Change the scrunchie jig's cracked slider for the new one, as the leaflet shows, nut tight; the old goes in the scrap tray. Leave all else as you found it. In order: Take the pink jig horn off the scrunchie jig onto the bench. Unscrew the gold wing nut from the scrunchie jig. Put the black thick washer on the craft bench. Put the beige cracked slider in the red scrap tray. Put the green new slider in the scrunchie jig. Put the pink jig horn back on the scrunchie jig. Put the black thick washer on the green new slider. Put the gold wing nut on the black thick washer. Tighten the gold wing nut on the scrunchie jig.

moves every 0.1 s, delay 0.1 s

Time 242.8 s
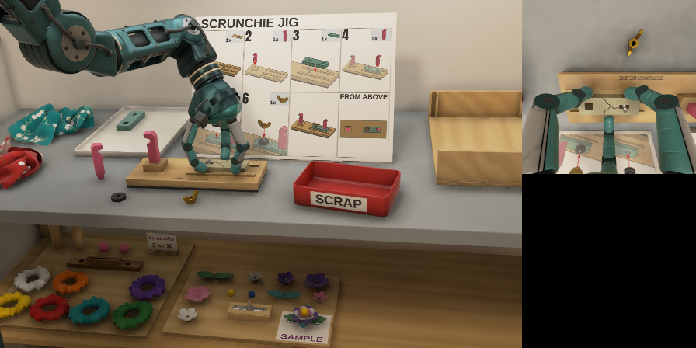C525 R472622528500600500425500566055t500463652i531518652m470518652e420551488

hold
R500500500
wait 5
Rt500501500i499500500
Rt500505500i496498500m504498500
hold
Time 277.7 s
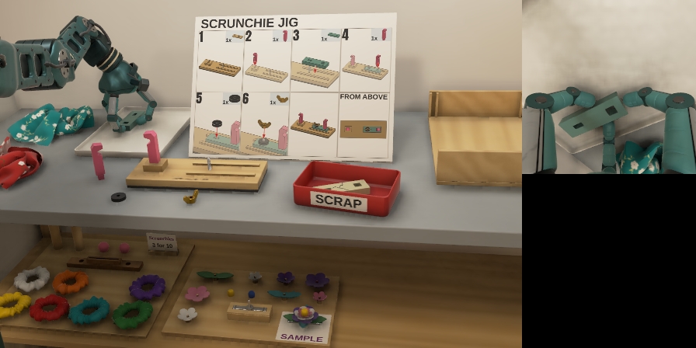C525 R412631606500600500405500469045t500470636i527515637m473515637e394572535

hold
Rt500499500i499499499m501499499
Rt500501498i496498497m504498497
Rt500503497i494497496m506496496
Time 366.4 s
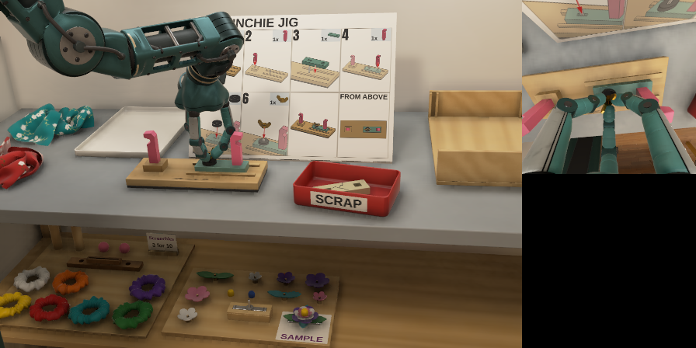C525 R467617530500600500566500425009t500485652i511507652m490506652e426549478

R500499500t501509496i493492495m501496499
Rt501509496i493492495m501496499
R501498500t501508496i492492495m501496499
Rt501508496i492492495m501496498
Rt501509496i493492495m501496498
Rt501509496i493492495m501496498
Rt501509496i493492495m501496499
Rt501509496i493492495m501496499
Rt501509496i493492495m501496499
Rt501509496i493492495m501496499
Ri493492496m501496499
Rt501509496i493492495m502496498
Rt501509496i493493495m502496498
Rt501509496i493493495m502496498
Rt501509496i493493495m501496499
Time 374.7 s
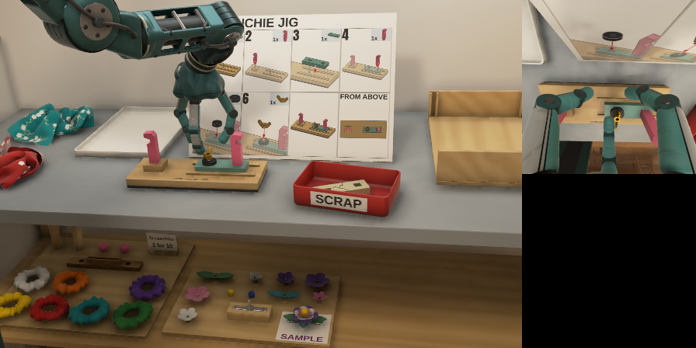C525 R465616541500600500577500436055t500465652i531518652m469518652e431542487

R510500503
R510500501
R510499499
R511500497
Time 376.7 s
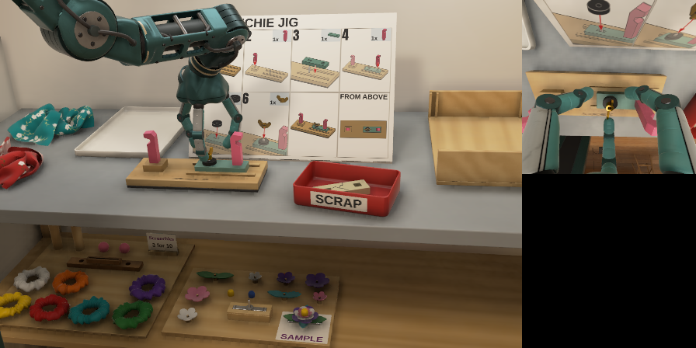C525 R467616534500600500577500436058t500465652i531518652m465520653e430545483

Rm504497499
Rm505497499
Rm506497499
R502500499m506496499
R504501498m507496499
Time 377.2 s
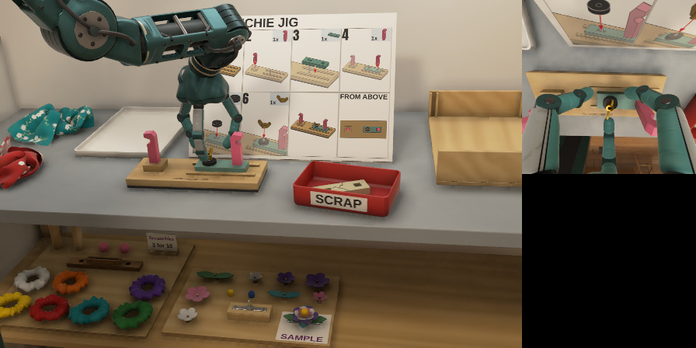C525 R467616534500600500577500436057t500465652i531518652m465520653e430545483

R506501500m507496499
R507502501
R506502503
R505502504m499501500
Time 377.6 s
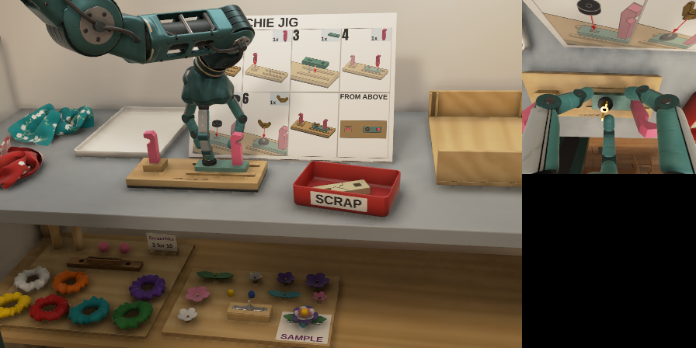C525 R469616534500600500577500436052t500465652i531518652m472516652e432543484

R503501504m497502500
R500501502
R498500501
R495500500
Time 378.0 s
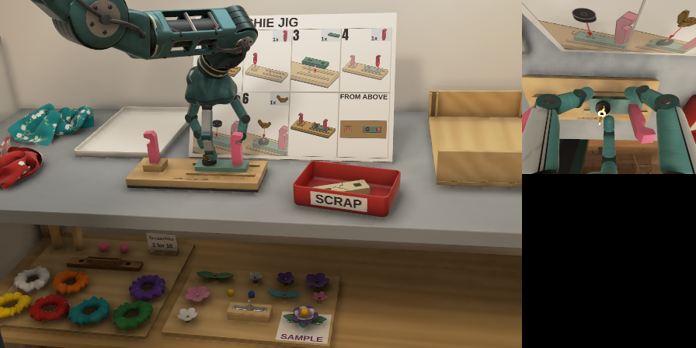C525 R470617536500600500577500436054t500465652i531518652m470517652e434541485

R493500499
R492500499
R491500501
R490500504
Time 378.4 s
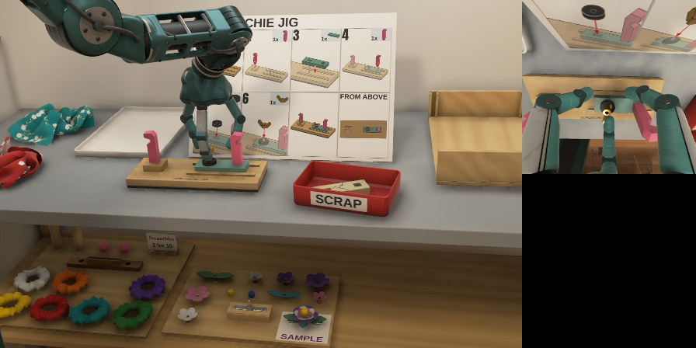C525 R468617536500600500577500436054t500465652i531518652m470518652e432543484

R490500506
R492500508m501500500
R494500509m502499500
R497499510
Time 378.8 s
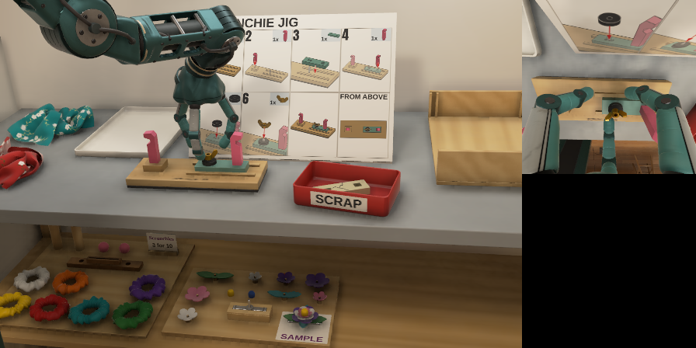C525 R464617538500600499577500436056t500465652i531518652m467519653e430544485

R501500510m504498500
R504500510
R506500509m505497499
R507500507m506496499
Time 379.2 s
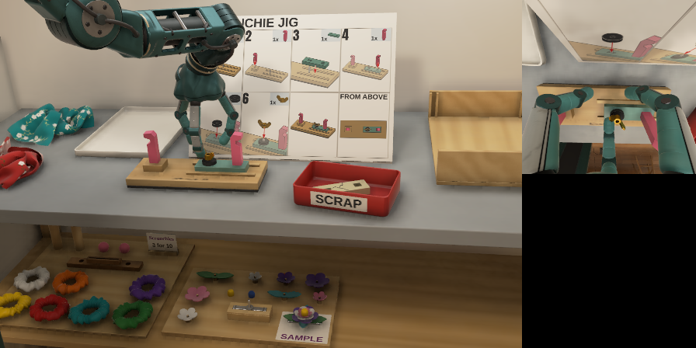C525 R465617542500600499577500436057t500465652i531518652m466520653e431542488

R509500505
R511500503m506496499
R511500500
R511500498m504498499
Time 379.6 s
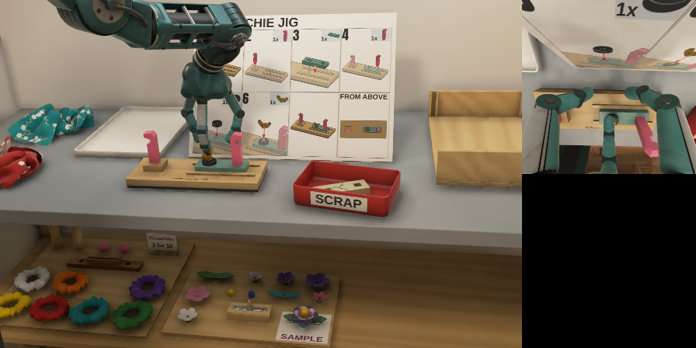C525 R468617544500600500577500436054t500465652i531518652m470517653e435538491

R511500495
R509500492m500500499
R505501490m498501500
R503502490m496502501
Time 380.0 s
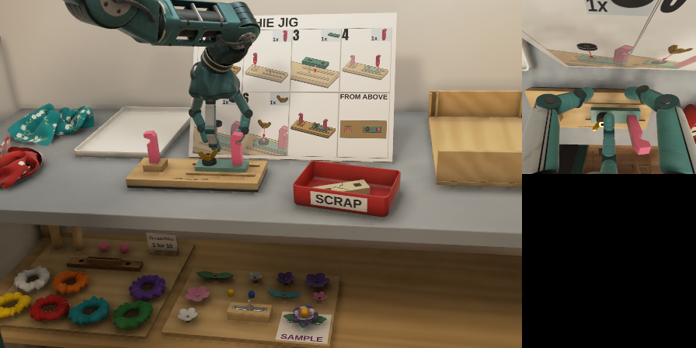C525 R472616542500600500577500436050t500465652i531518652m475514651e438536491

R501502489m494503501
R498501489m493504502
R496501490m492505502
R494502491m492505502
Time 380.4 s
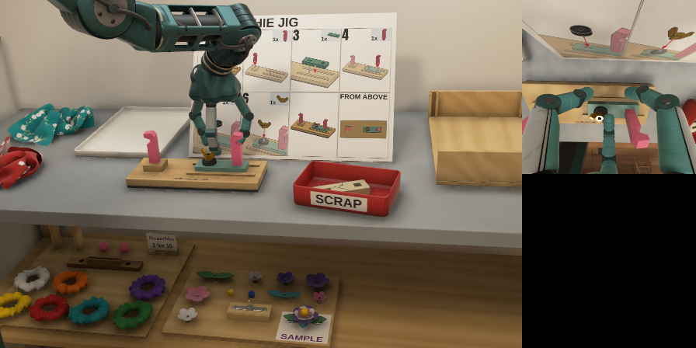C525 R472617539500600500577500436050t500465652i531518652m474515651e437538488

R491502493m492505502
R490501495m493504502
R489500498m495503501
R489500501
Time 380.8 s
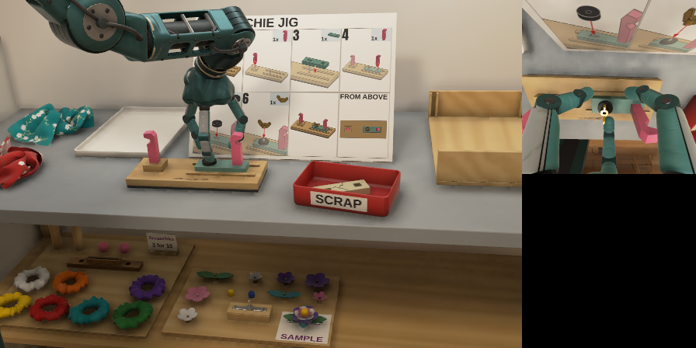C525 R469617535500600500577500436056t500465652i531518652m467519653e433543485

R490500504
R492500507m501500500
R494500509m502499500
R496500510m503498499
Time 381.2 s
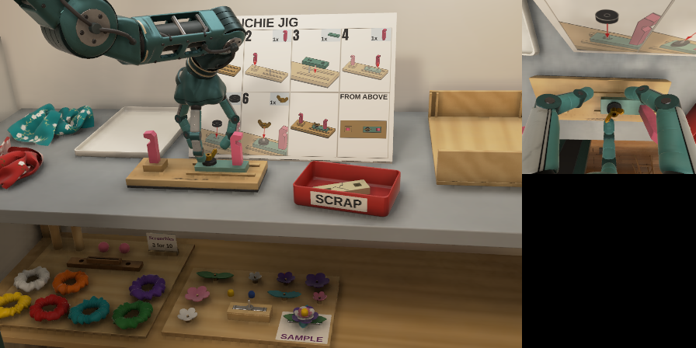C525 R465617537500600499577500436059t500465652i531518652m464521653e430544484

R498500510m505497499
R501500510m506497499
R504500510m507496499
R506500509m508496499
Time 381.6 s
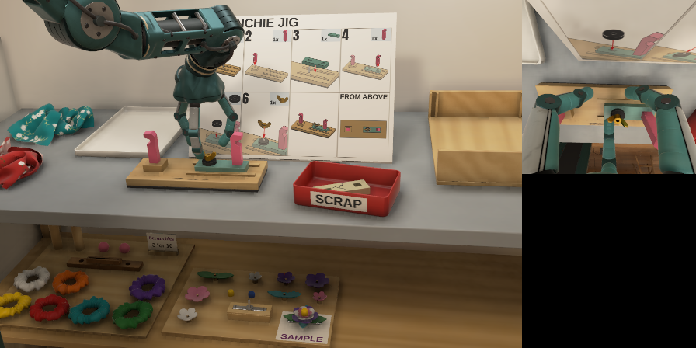C525 R465617541500600499577500436058t500465652i531518652m464521653e431542487

R507500507m508495498
R509500506m508495498
R511500503m507496498
R511500499
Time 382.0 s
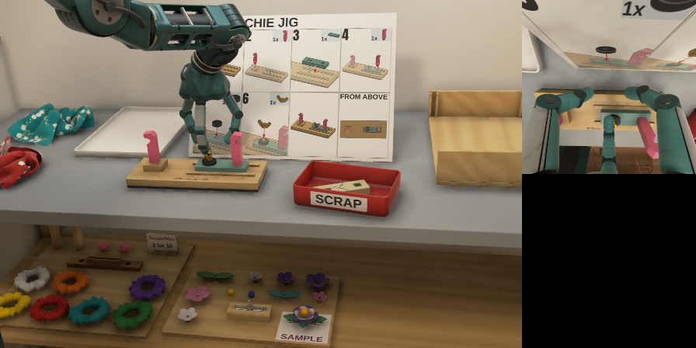C525 R467617544500600500577500436053t500465652i531518652m471517652e435538491

R510500496
R510500494m500500501
R508500492m498501501
R505500491m496502501
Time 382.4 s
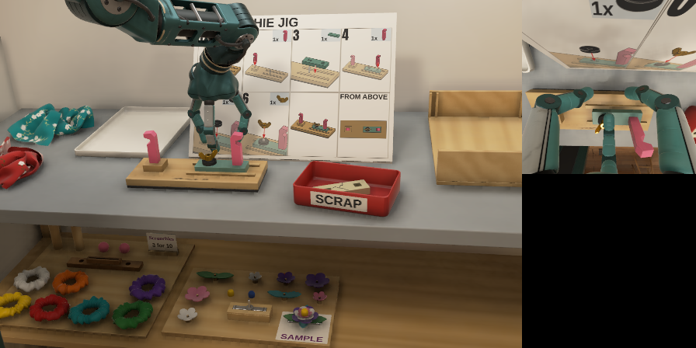C525 R472617543500600500577500436050t500465652i531518652m475514651e438535492

R502501489m495503501
R500501489m494504502
R498501489m493504502
R496501490m492505502
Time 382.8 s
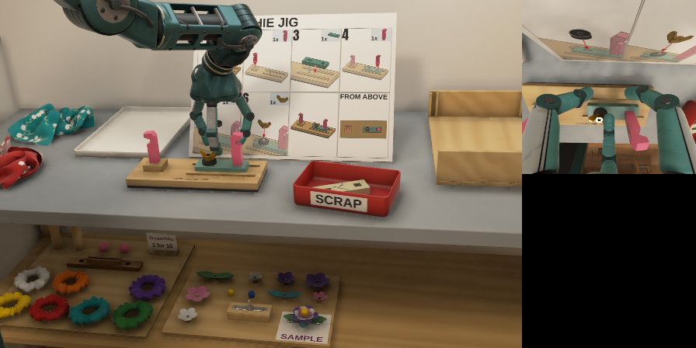C525 R472617539500600500577500436051t500465652i531518652m474515651e438537489

R494501492m492505502
R492501494m492504501
R493501496m494503501
R494500498
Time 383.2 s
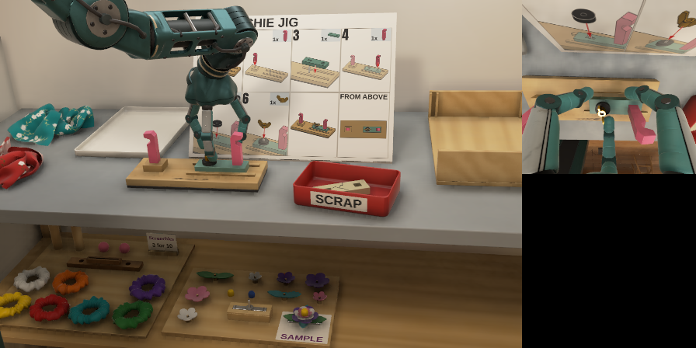C525 R470617536500600500577500436056t500465652i531518652m467519653e434541485

hold
Rm499501500
Rm499500500
Rm501500500
R499500500
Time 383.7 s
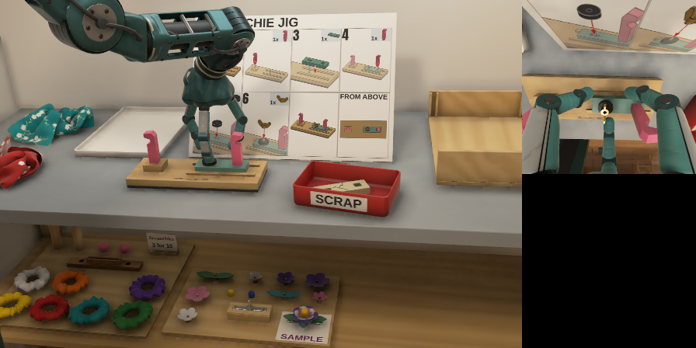C525 R469617535500600500577500436057t500465652i531518652m466520653e433543485

R498500500m502499500
R496501500
R495501500m502499499
R494501501m502499499
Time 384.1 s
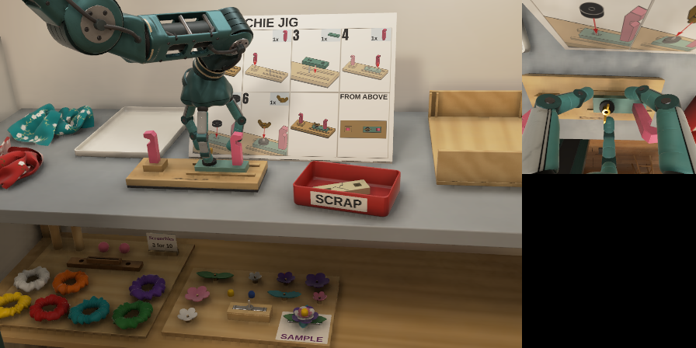C525 R468617535500600500577500436056t500465652i531518652m467519653e432543484

R494500502m502499499
R494500503m502499500
R494500503
R495500504m502499500
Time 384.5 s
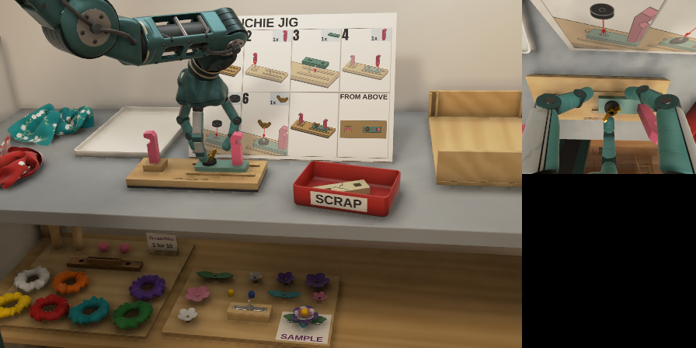C525 R466617536500600500577500436055t500465652i531518652m468518652e430544484

R496500505
R498500506m503498499
R498500507
R498499507
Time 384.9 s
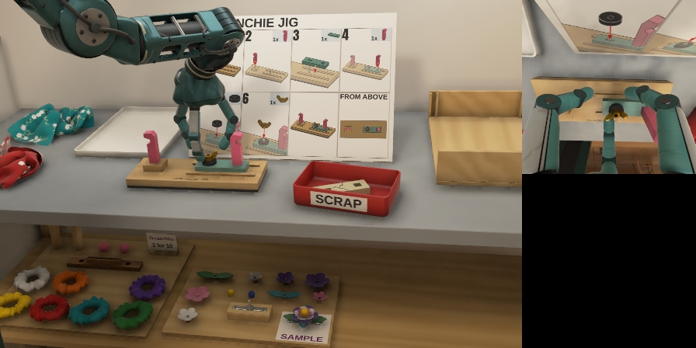C525 R465617538500600500577500436056t500465652i531518652m468519653e430544485

R499499507m504498499
R501500506m505497499
R502500506
R503500506
